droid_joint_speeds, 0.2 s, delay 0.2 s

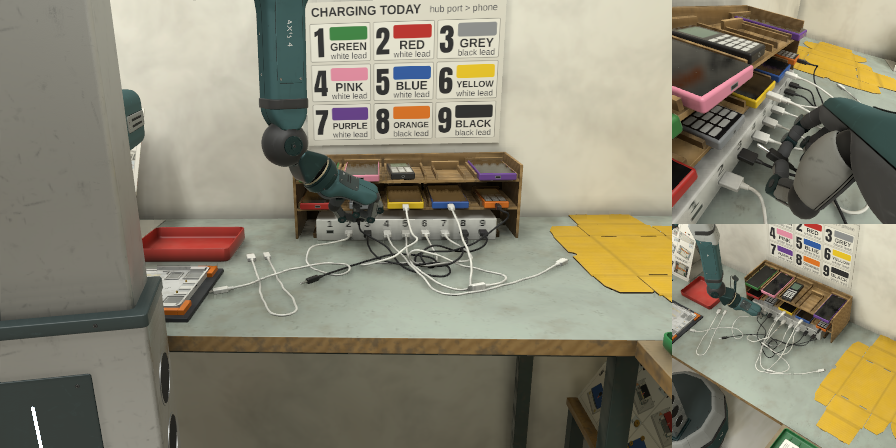R joints 70 57 124 -48 43, 259 -452 874, 48 -12 -87, -23 -97 1, 0, tips 18 37 106, 21 55 109, 7 46 62. Torso joints 766. Base. Camera -742 -263 1178, 95 -14 -29, -15 -99 -3

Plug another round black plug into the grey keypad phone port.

[0.05, 0.21, -0.09, 0.03, -0.53, 1.00, 0.000, 0.000, 0.000, 0.000, 0.000, 0.000, 0.000, 0.000, 0.000, 0.000, 0.000, 0.000, 0.00]
